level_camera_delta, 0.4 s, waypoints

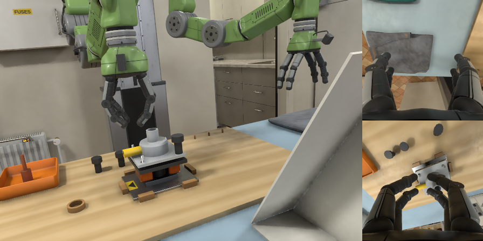R -115 130 557, 0 100 0, 100 0 6, 19, tips 19 -17 147, 18 17 147, -18 17 147, -18 -17 147. L 366 127 836, 0 100 0, -91 0 -41, 126, tips 18 74 147, 18 -74 147, -18 -74 147, -18 74 147. Base. Camera 280, -2 25 97, 100 9 0

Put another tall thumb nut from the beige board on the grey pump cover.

R450530521500403500501t500500500i500500500m500500500r500500500 L500500500500500500500
